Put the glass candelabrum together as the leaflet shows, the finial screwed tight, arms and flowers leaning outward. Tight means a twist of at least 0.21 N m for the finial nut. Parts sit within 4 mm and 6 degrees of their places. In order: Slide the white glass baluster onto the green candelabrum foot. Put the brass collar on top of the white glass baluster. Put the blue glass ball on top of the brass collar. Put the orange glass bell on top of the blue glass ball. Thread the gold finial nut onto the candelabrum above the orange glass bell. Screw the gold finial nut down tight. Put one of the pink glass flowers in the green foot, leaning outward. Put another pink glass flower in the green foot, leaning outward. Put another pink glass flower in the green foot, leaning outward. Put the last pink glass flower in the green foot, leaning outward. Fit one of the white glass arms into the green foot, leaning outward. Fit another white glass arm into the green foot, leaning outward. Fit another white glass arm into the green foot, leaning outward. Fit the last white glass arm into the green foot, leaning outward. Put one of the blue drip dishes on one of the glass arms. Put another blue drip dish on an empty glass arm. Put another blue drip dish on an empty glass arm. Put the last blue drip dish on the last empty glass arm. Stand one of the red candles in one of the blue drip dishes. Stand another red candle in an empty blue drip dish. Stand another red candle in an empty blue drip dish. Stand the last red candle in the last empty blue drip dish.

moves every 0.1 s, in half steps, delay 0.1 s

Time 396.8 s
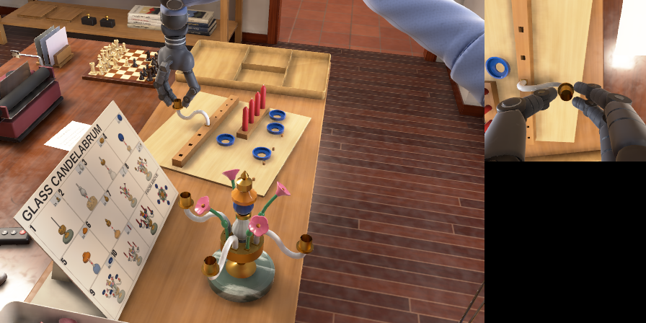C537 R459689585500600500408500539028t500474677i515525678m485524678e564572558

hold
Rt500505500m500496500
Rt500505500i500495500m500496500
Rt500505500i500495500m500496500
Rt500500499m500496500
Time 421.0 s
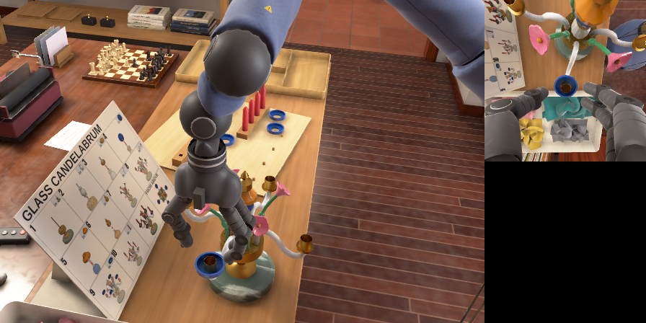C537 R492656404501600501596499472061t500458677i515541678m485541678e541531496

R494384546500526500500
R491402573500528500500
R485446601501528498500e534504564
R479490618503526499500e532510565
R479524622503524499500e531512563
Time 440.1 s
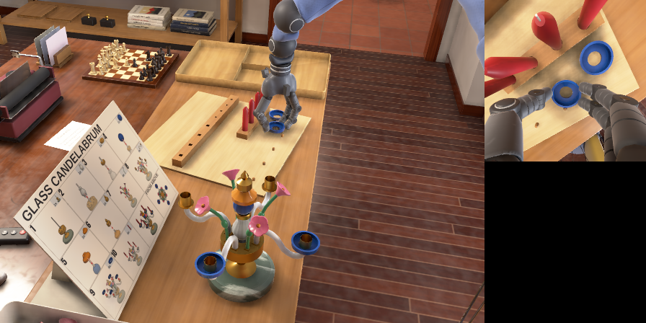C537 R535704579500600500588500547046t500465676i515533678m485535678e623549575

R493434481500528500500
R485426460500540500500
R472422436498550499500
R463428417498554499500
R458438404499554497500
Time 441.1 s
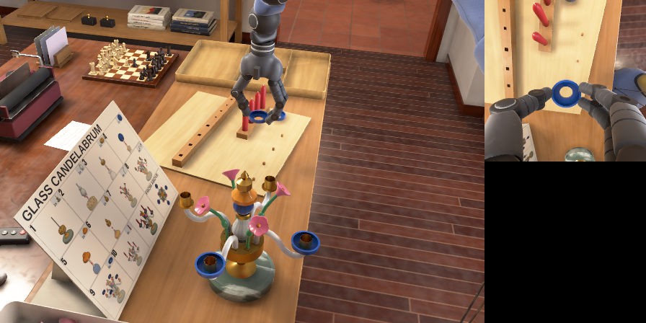C537 R518673539500600500593500463046t500465676i515533678m485535678e617551575

R453466391498546499500
R457468397499544497500
R458472404499542497500
R465476418500536500500
R473478435500528500500
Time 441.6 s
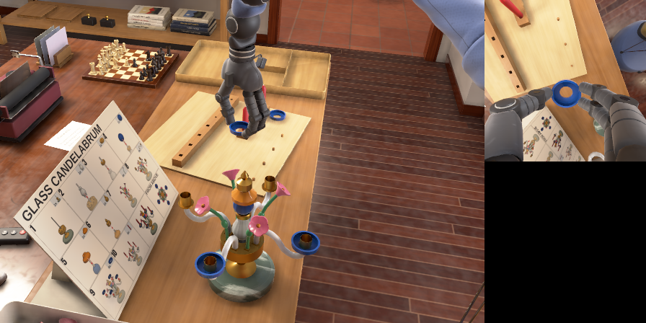C537 R505664511501600500569499427046t500465676i515533678m485535678e595563573

R479480444498524499500e455502479
R480482447498524499500e462478472
R478480443499524502500e467444456
R475478440499526502500e471420443
R475476440497526501500e474414437
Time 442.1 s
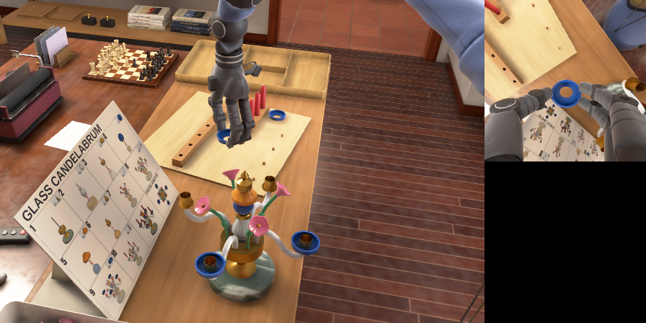C537 R498660495501600501549500413046t500465676i515533678m485535678e582557564

R476476438497526501500e471436443
R469474429497532501500e459462446
R463474417497538501500
R458476408499542502500
R458480399499544502500
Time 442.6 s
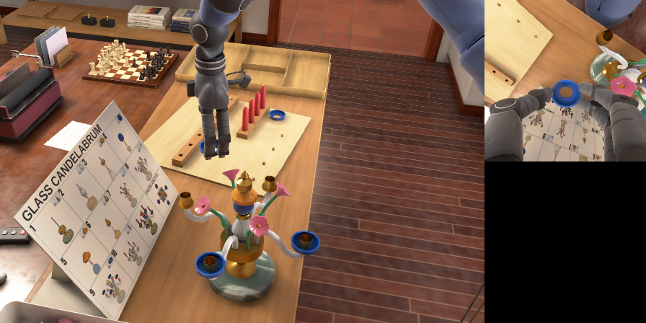C537 R489654474501600501519500402046t500465676i515533678m485535678e571539544

R459488402497542501500
R465500413497538501500
R473516435497530501500
R482528457497520501500
R489530477499512502500
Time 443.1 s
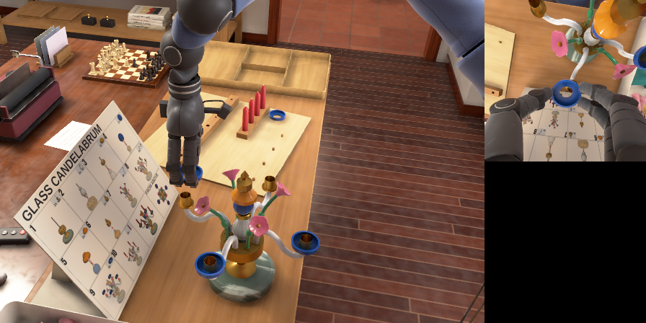C537 R479656451502600501484501401046t500465676i515533678m485535678e556534525

R496522489
R502512496
R504502500497500501500
hold
hold
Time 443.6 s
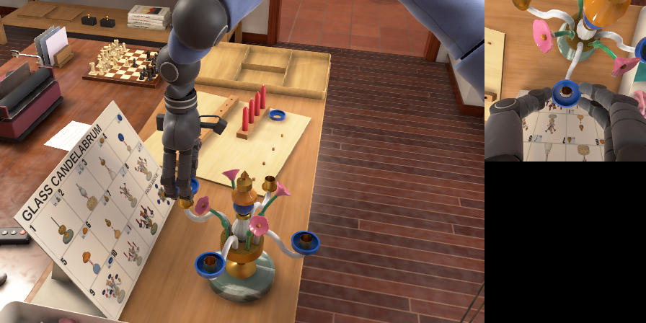C537 R478661449502600500480500402046t500465676i515533678m485535678e552537522

hold
hold
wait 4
R501500498
R501504498
R501506498
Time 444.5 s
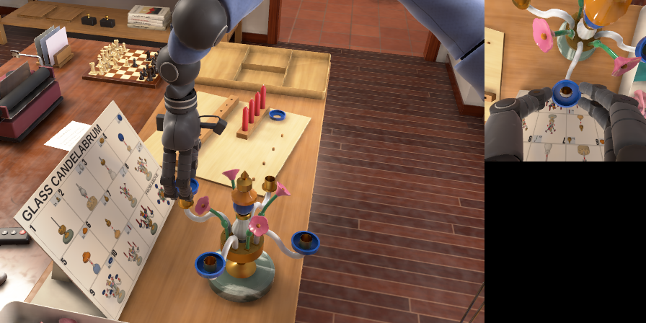C537 R478661449501600500480500402046t500465676i515533678m485535678e552537523

R502508501
R502508501
R503506499
R503506497
R503506497
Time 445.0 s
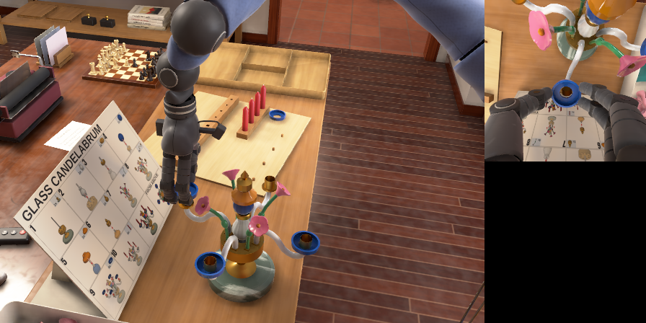C537 R477664449501600500480500402046t500465676i515533678m485535678e551538522

R503506499
R503506499
R504506500
R503506499
R503506499
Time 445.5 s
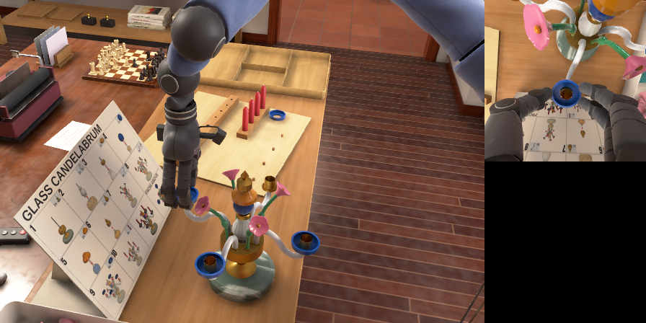C537 R478667449502600500480500402046t500465676i515533678m485535678e550539522

R503506499
R503506499
R503504499
R503502499
hold
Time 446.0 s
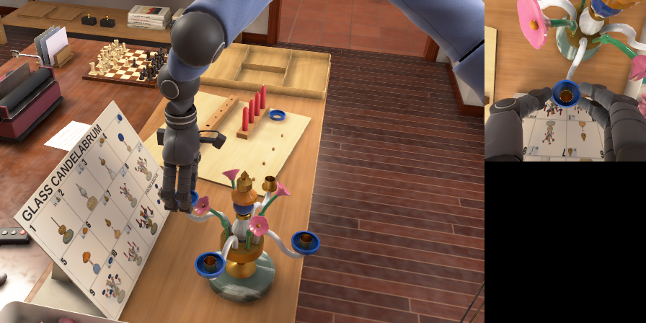C537 R478670449502600500480500402046t500465676i515533678m485535678e549540522

hold
Rt500507498i500494499m500494499
Rt500503500i500498500m500498500
Rt500499500i500501500m500501500
R503496499500502500500t500498500i500502500m500502500
Rt500497500i500503500m500503500
Rt500497500i500503500m500503500
hold
Rm500501500
R503494499t500496500i500504500m500503500
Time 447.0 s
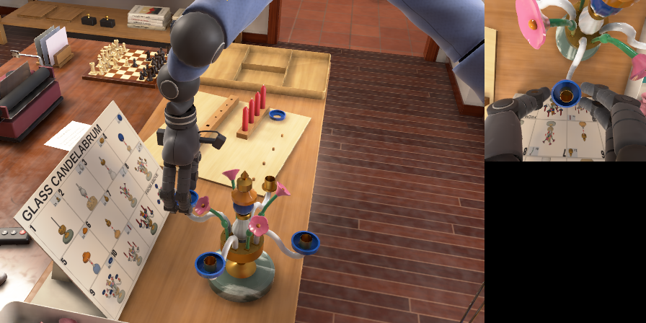C537 R478670449502600500479500402054t500461677i515537678m485538678e549541522

R503478499
R505462503
R515454525502498501500i500502500
R526454554
R537470583500498500500
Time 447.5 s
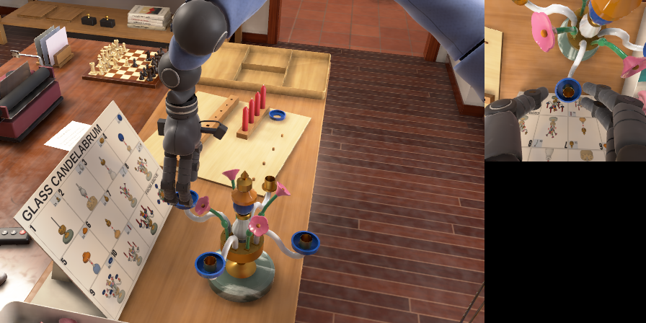C537 R479663452501600500480500402061t500458677i515541678m485541678e553538525

R547490603500498500500
R547502603500498500500
R542506594
R540508586503498499500
R537510578
